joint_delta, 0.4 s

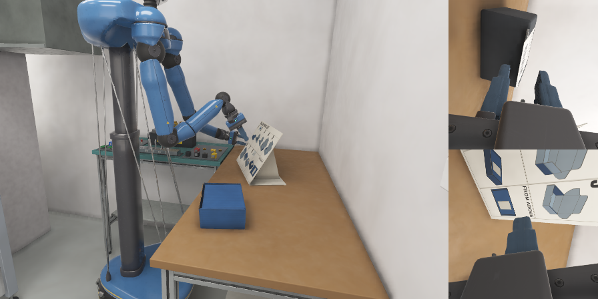R joints -29 4 123 -15 -97 -69, 498 -46 225, 54 1 -84, 84 3 54, 0. L joints 53 19 49 88 -68 -20, 552 502 86, 94 -28 -18, 17 -5 98, 34. Torso joints 793. Base. Camera 374 -1373 507, 1 97 -25, 100 -1 3

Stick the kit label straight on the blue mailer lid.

L494523447515507468496 B500500500
